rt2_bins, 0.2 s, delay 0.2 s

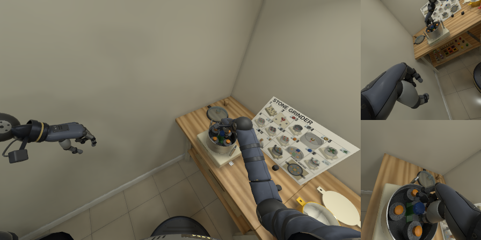R 584 -240 161, 0 0 -100, 100 2 0, 13, tips -3 26 125, 32 66 126, 7 44 72, -10 41 64, -21 41 58. L 389 360 332, 0 -1 -100, -64 76 -1, 19, tips 15 -23 124, 15 -71 125, 6 -43 74, -10 -41 66, -21 -39 60. Base. Head 0 49. Camera 128 0 788, 66 0 -75, 0 -100 0

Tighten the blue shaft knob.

0 128 128 128 128 128 128 255 132 131 127 125 124 126 128 128 128 128 128 128 128 128 128 128 128 128 128 128 128 206 128 128 128 128 128 128 128 128 128 128 128 128 128 128 128 128 128 128 128 128
